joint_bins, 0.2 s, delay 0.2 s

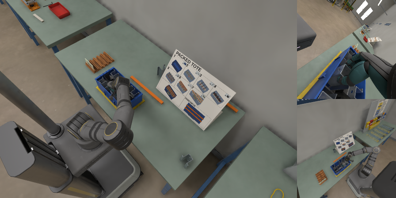R joints -102 -57 -84 138 -34 40 -51, 317 138 123, 3 1 -100, -1 100 1, 29, tips 13 18 105, 18 58 106, 3 59 106. Torso joints 586. Base. Camera 61 -450 1031, 36 39 -85, 74 -67 0

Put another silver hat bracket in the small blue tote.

126 128 124 129 126 125 127 44 128 128 128 128 128 128 128 128 128 128 128 128 128
